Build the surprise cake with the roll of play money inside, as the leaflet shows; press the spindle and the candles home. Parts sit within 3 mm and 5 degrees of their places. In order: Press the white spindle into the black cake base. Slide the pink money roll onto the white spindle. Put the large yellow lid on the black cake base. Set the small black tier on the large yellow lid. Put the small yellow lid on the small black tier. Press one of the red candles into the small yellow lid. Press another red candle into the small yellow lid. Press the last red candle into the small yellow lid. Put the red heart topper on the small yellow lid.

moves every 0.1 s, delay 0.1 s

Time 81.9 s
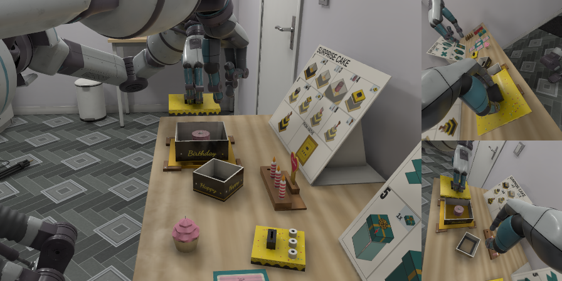C524 R508558432500600500556501583012t521535653i523582655m509554593e441508309 L489584509500600501489499599049t521477653i530408654m506408654e426592602

L506500472
L506500472500502500500
L506500472
L506500472500502499500
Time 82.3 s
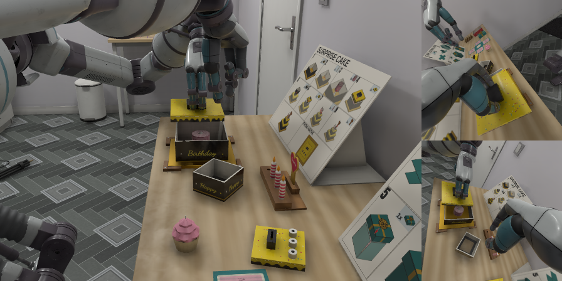C524 R508558432500600500556501583012t521535653i523582655m509554593e441508309 L492584497499600500492500600049t521477653i530408654m506408654e435592595

L506500473
L506501475499501499500
L505505481499501500500
L502510487
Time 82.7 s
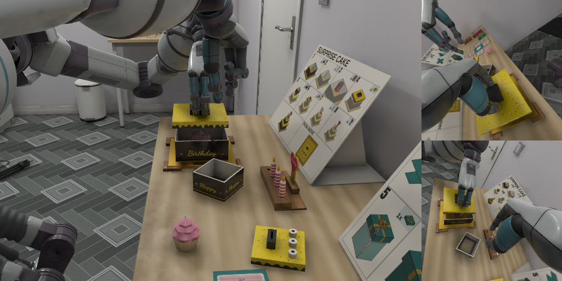C524 R508558432500600500556501583012t521535653i523582655m509554593e441508309 L494585486500600500494500600049t521477653i530408654m506408654e443593587

L501509494
L500506498
L500503500
hold
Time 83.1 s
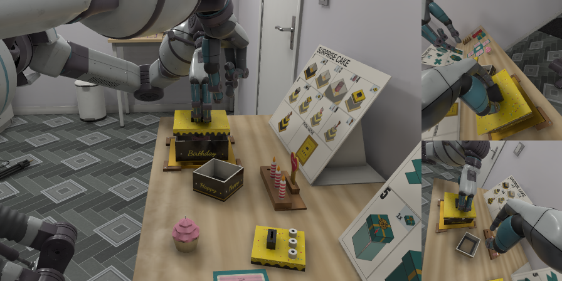C524 R508558432500600500556500583012t521535653i523582655m509554593e441509309 L495588483500600500495500600049t521477653i530408654m506408654e444595585

hold
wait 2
L500501500
hold
L500502501500500499500
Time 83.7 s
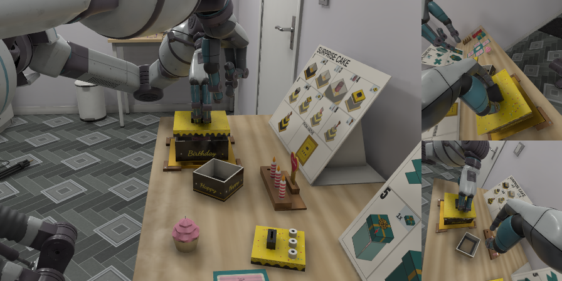C524 R508558432500600500556500583012t521535653i523582655m509554593e441509309 L495589483500600500495500600049t521477653i530408654m506408654e444596585

L500503501
L499503501
L499503501
L500502501
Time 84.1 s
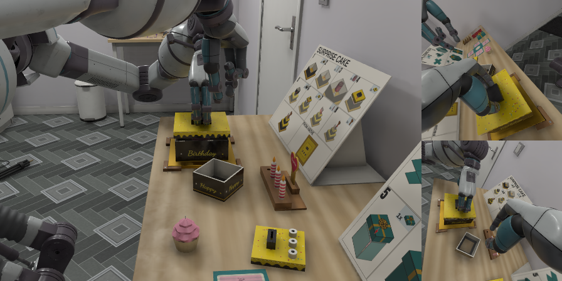C524 R508558432500600500556500583012t521535653i523582655m509554593e441509309 L495590483501600500495500600049t521477653i530408654m506408654e443596586

L500502501
hold
hold
hold
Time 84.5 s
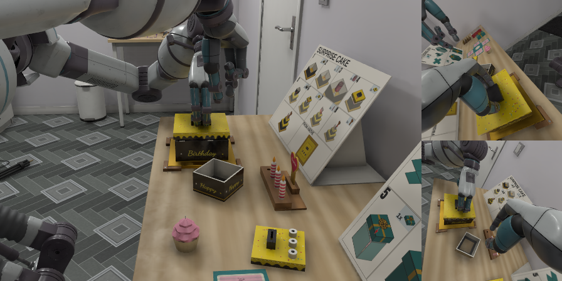C524 R508558432500600500556500583012t521535653i523582655m509554593e441509309 L495590483501600500495500600049t521477653i530408654m506408654e442597586

L500501500
hold
L501501500
L501501500500500499500
hold
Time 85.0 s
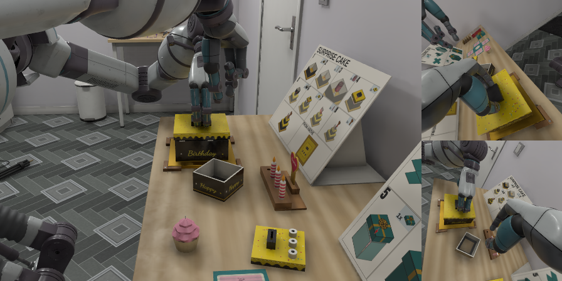C524 R508558432500600500556500583012t521535653i523582655m509554593e441509309 L495591483501600500495500600049t521477653i530408654m506408654e442597586

hold
hold
Lt501481497m499507498
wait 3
L499501500
hold
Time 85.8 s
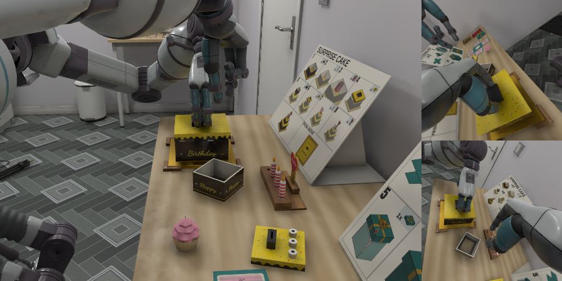C524 R508558432500600500556500583012t521535653i523582655m509554593e441509309 L495591483501600500495500600049t521477653i530408654m505408654e442597586

hold
L500500500
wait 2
L500500499500501501500
hold
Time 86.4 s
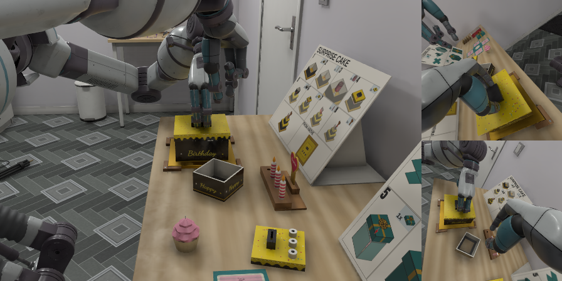C524 R508558432500600500556500583012t521535653i523582655m509554593e441509309 L495592483501600500495500600049t521477653i530408654m505408654e442597586

L500500499500500501500
L500500500
hold
L500501500
hold
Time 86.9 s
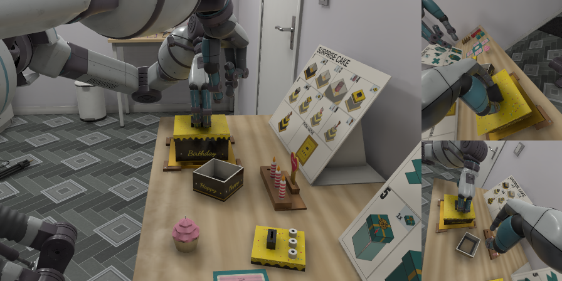C524 R508558432500600500556500583012t521535653i523582655m509554593e441509309 L495592483500600500495500600049t521477653i530408654m505408654e442597586

L500501500
L500501500
L500502500
L500502500
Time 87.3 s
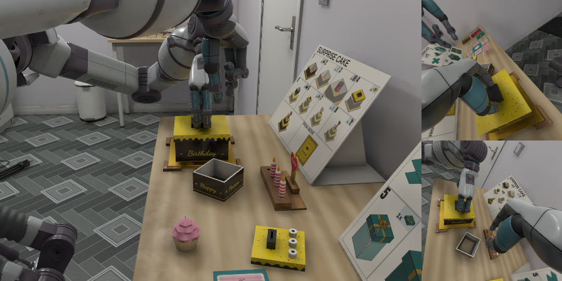C524 R508558432500600500556500583012t521535653i523582655m509554593e441509309 L495592483500600500495500600049t521477653i530408654m505408654e442598586

hold
L500501500
L500501500
L500501500t500481497i500512498
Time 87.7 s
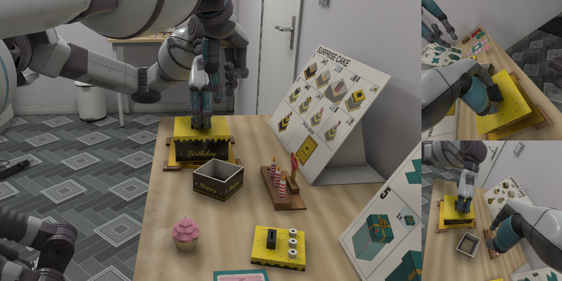C524 R508558432500600500556500583012t521535653i523582655m509554593e441509309 L495593483500600500495500600049t521477653i530408654m505408654e442598586

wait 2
L500500500
L500501500
L500502500
L500502500
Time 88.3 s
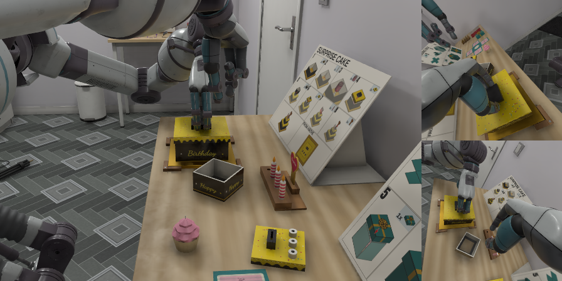C524 R508558432500600500556500583012t521535653i523582655m509554593e441509309 L495593483500600500495500600049t521477653i530408654m505408654e441598586

L500503500
L500504500
L500504500
L500504500
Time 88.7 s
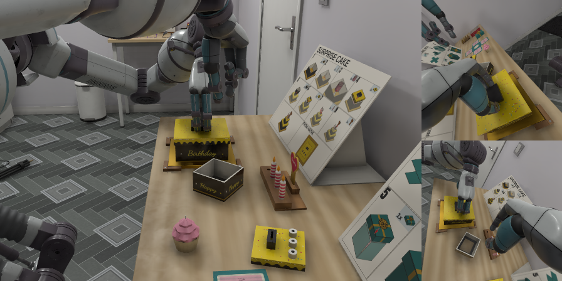C524 R508558432500600500556500583012t521535653i523582655m509554593e441509309 L495595483500600500495500600049t521477653i530408654m505408654e441599586

L500504500
L500503500
L500502500
hold
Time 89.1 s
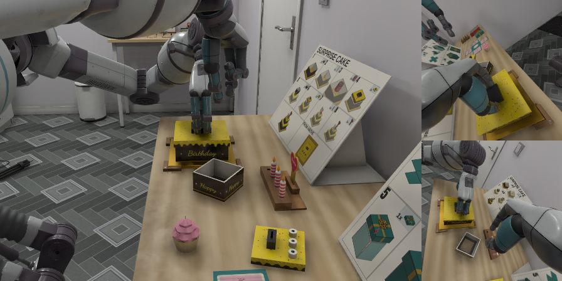C524 R508558432500600500556500583012t521535653i523582655m509554593e441509309 L495596483500600500495500600049t521477653i530408654m505408654e440600586

hold
L500501500t500490499i500506499m500503499
L500500500t501500500i500501500m500501500
Lt500501500i500499500m500499500
hold
Lt499500500i500499500m500499500
Lt500501500i500499500m500499500
Lt500505500i500495500m500495500
Lt500508500i500492500m500492500
Lt501509500i500493500m501493500
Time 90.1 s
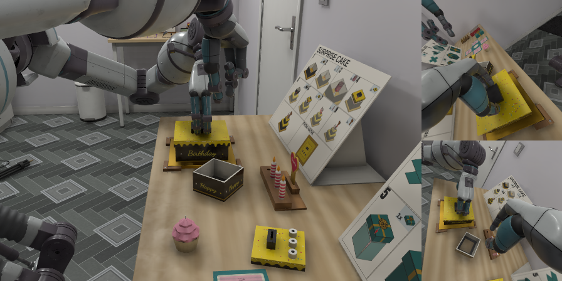C524 R508558432500600500556500583012t521535653i523582655m509554593e441509309 L495596483500600500495500600059t521482653i530403655m505403654e440600586

Lt501504500
Lt501500500
Rt500495501i500507501m499500504 Lt500498500
Rt499480503i501519502m499505524
Rt500465502i501534501m497531550
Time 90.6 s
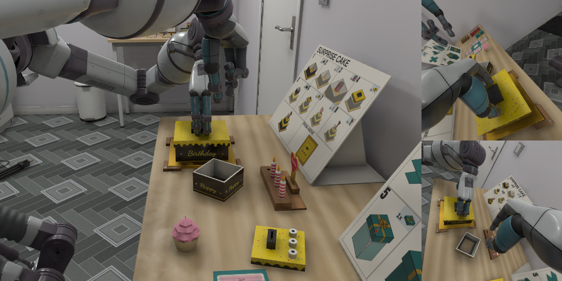C524 R508558432500600500556500583014t521534653i523583655m508554594e441509309 L495596483500600500495500600069t522487653i530398655m506398654e440600586

Rt501462499i506537498m497558552
Ri506524497m499567532
Rt500485496i505513497
Rm501521500
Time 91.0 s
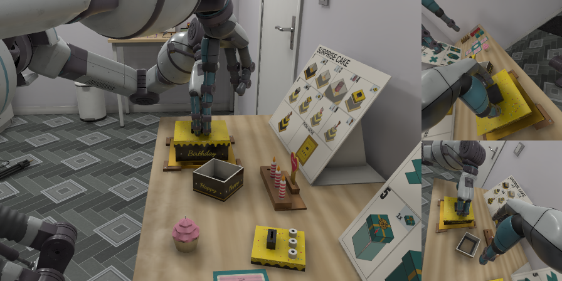C524 R508558432500600500556500583104t522493654i528625655m505610654e441509309 L495596483500600500495500600068t522486653i530398655m506398654e440600586

hold
Rt500499500
hold
hold
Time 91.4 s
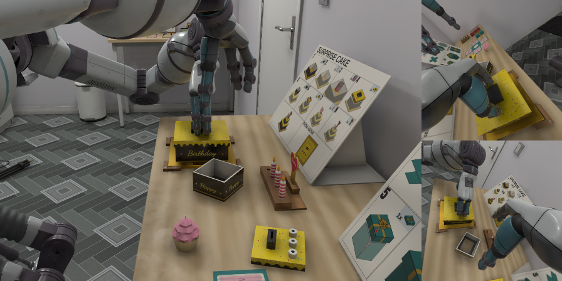C524 R508558432500600500556500583119t521486652i530630654m506630654e441509309 L495596483500600500495500600068t522486653i530398655m506398654e440600586

R500502500t500505501i500498500m500498500 L500496500
R500505501i500495501m500495500 L500492500
R499510501t500504501i500495501m500495500 L500485500
R498514502t500503500i500496500m500495500 L500480501
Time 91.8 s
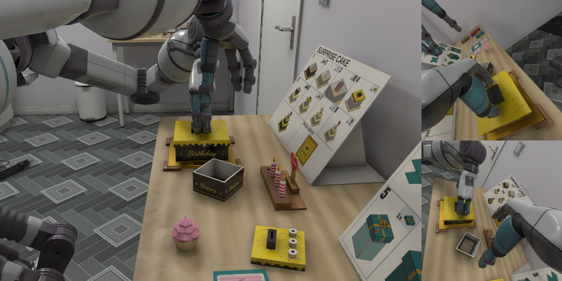C524 R508559432500600500556500583117t521490653i530627654m506628654e441509309 L495594483500600500495500600068t522486653i530398655m506398654e441599586

R498518503t500505501i500497500m500499500 L502475504500499500500
R499520503t500509501i500496501m500499500 L504475508500498500500
R499521503t500501500i500499500m500499500 L507480516500496500500
R498521503t500498500i500501500m500498500 L509486524500494500500
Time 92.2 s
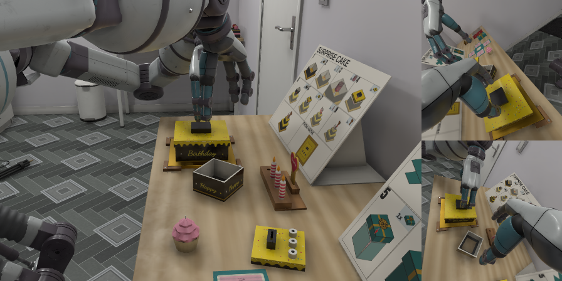C524 R508566433500600500556501583106t521496654i530622655m506624654e442510309 L495585485500600500494500600068t522486653i530398655m506398654e444594586

R497521503 L510489528500493500500
R498521504i500501500e504509499 L511488529500493500500
R498521503 L511489529500493500500
R498522503 L511490528500493500500
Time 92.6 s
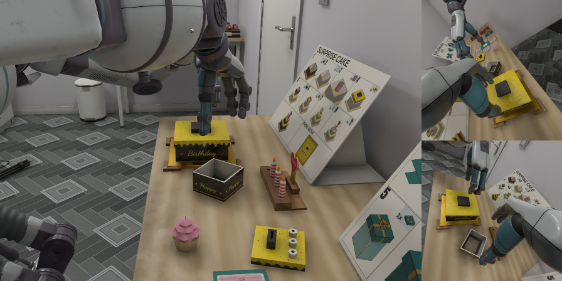C524 R507575434500600500556500583108t521494654i530623655m506623654e444512310 L500579496500600500484501599068t522486653i530398655m506398654e441590592

R498521503 L511490528500493500500
R498522503500501500500 L511489528500493500500
R499521503 L511490529501493500500
R499521502 L511490528501493500500
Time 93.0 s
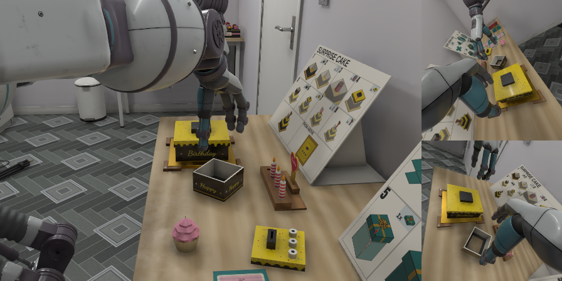C524 R506584436500600500557501582108t521494654i530623655m506623654e446515310 L504575507500600499474501597068t522486653i530398655m506398654e437587597

R499522502 L511491528501493500500
R499522501 L511490529500493500500
R499522501e504509499 L511490529500493500500
R499522500e504510500 L511489529501493500500
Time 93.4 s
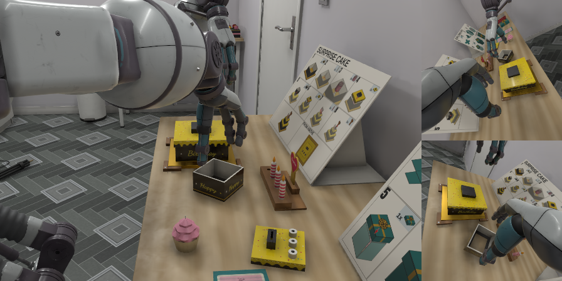C524 R506593437499600500557501582108t521494654i530623655m506623654e448517311 L509571519500600499465500594068t522486653i530398655m506398654e433583601

R499522500e504509500 L511489528501493500500
R500521500 L511489528500493500500
R500518500 L510490526500494500500
R500516500 L508492522501495500500
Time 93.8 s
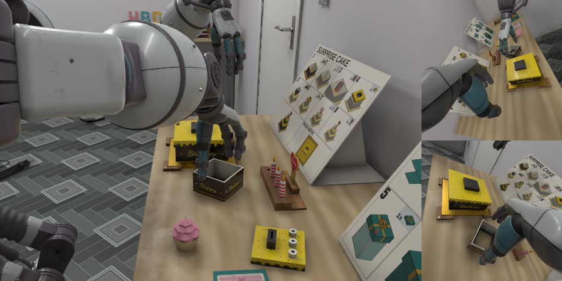C524 R506602437499600500557500582108t521494654i530623655m506623654e450520312 L514566531500600500455500589068t522486653i530398655m506398654e431580605

R500512500 L505494515501496499500
R500508500 L503496509500497499500
L502498505
L501500502
